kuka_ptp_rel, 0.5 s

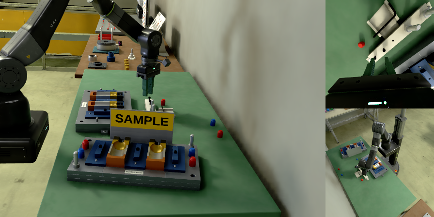R joints -33 47 78 0 55 71, 557 241 925, 0 -1 -100, -62 -79 1, 29. Torso joints 487. Base. Camera 423 -1146 1412, 13 92 -37, 99 -12 6

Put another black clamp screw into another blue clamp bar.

PTP_REL {A1 -0.35, A2 1.57, A3 -2.35, A4 0.19, A5 0.58, A6 -6.08}
